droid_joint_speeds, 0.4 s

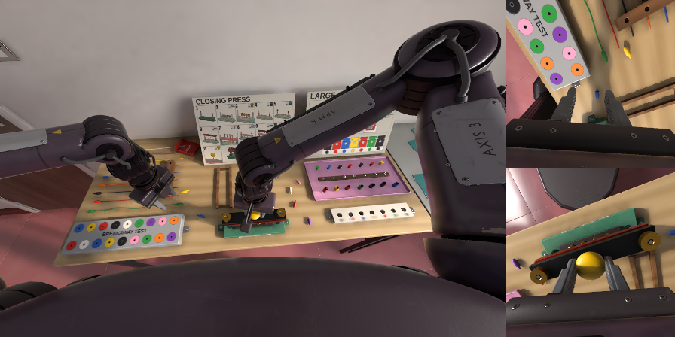R joints 105 10 -119 119 -60 1 -153, 321 -10 138, 0 0 -100, 19 98 0, 40. L joints 113 65 -128 126 -71 -2 -149, 365 274 157, 0 0 -100, 90 -43 0, 42. Torso joints 793. Base. Head -2 56. Camera 125 0 692, 55 -2 -83, -3 -100 0

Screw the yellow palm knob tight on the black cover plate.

[-0.24, 0.12, 0.21, -0.02, -0.27, -0.13, 1.99, 0.99, 0.00, 0.00, 0.00, 0.00, 0.00, 0.00, 0.00, 0.62, 0.000, 0.000, 0.000, 0.000, 0.00, 0.00]
